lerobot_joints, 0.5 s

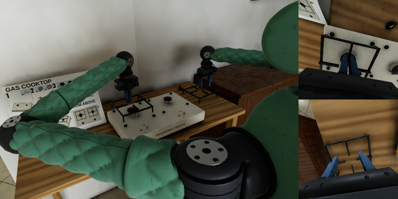R joints 88 50 -84 100 -91 94 39, 802 -281 887, -1 0 -100, -18 98 0, 62. L joints 86 52 -76 112 91 -101 68, 724 242 942, 0 0 -100, 15 -99 0, 6. Torso joints 529. Camera -139 432 1408, 83 -29 -47, -35 -93 -5
{"right_j1.pos": 87.8, "right_j2.pos": 50.5, "right_j3.pos": -84.3, "right_j4.pos": 100.4, "right_j5.pos": -91.0, "right_j6.pos": 94.1, "right_j7.pos": 39.3, "right_grip.pos": 56, "left_j1.pos": 85.7, "left_j2.pos": 51.9, "left_j3.pos": -75.7, "left_j4.pos": 111.6, "left_j5.pos": 91.0, "left_j6.pos": -100.8, "left_j7.pos": 68.3, "left_grip.pos": 5, "t1.pos": 528.9}

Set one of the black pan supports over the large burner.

{"right_j1.pos": 87.7, "right_j2.pos": 50.5, "right_j3.pos": -84.4, "right_j4.pos": 100.4, "right_j5.pos": -91.0, "right_j6.pos": 94.0, "right_j7.pos": 39.3, "right_grip.pos": 56, "left_j1.pos": 85.4, "left_j2.pos": 51.1, "left_j3.pos": -76.2, "left_j4.pos": 111.4, "left_j5.pos": 90.5, "left_j6.pos": -100.3, "left_j7.pos": 68.8, "left_grip.pos": 0, "t1.pos": 529.8}
